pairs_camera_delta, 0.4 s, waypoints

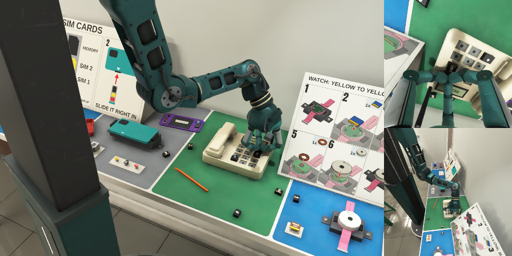R 201 62 1052, 0 79 61, -84 -33 42, 4, tips 0 -10 136, 9 5 136, -9 5 136. Base. Camera 734, 0 -79 -61

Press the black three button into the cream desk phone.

position x=+0 y=+5 z=+4 grip=+1 thumb thumb_x=+0 thumb_y=+0 thumb_z=+0 index index_x=+1 index_y=+0 index_z=+0 middle middle_x=-1 middle_y=+0 middle_z=+0 | base forward=+0 left=+0 turn_left=+0.0
